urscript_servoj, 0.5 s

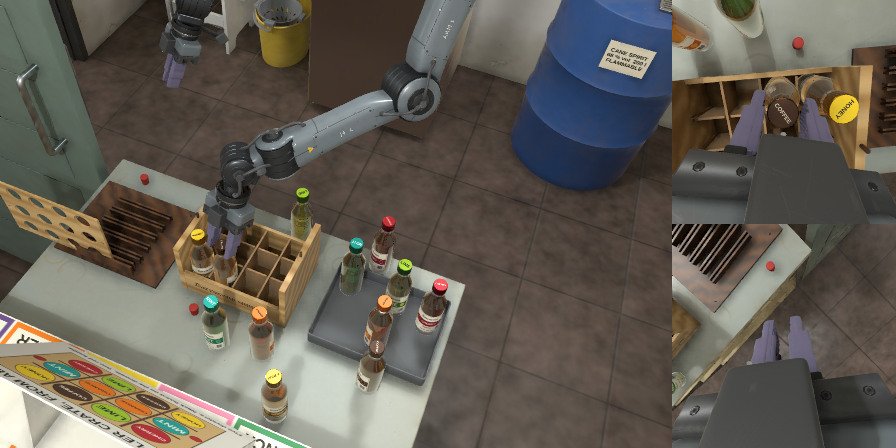R joints -11 27 -13 115 -36 -73 73, 407 -252 1125, 39 -8 -92, -21 -98 0, 15. L joints 21 8 -28 65 -10 -63 46, 576 154 1033, 33 6 -94, 16 -99 0, 39. Torso joints 788. Base. Camera 968 823 2134, -45 -40 -80, -73 68 6
servoj([-0.1880, 0.4788, -0.2322, 2.0016, -0.6298, -1.2731, 1.2661]) # right
rq_move(215) # right
servoj([0.3594, 0.1337, -0.4950, 1.1298, -0.1712, -1.1054, 0.8026]) # left
rq_move(150) # left
set_torso([0.788])
set_base([0.000, 0.000, 0.0000])

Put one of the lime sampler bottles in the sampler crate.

servoj([0.1785, 0.2011, -0.4670, 1.4940, -0.1879, -1.2783, 0.8287]) # left
rq_move(131) # left
set_base([0.000, 0.000, 0.0005])
